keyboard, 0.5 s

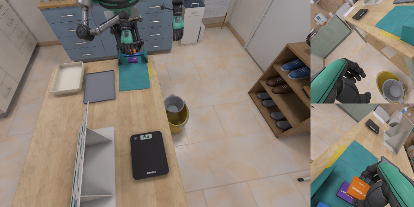R -183 683 901, 0 100 0, 12 0 -99, 44, tips 15 15 124, 21 74 125, 4 74 125, -13 74 122, -28 70 109. L 128 660 1021, 0 100 0, -1 0 100, 36, tips 15 -21 124, 21 -72 125, 4 -72 125, -13 -73 122, -28 -75 110. Base. Camera 1657, -2 83 55, 100 2 0

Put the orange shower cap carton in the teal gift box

R> d1 f42 s4 q1 x16 thumb 1 8 -1 index -1 -3 -1 middle 0 -1 -1 ring 0 -1 0
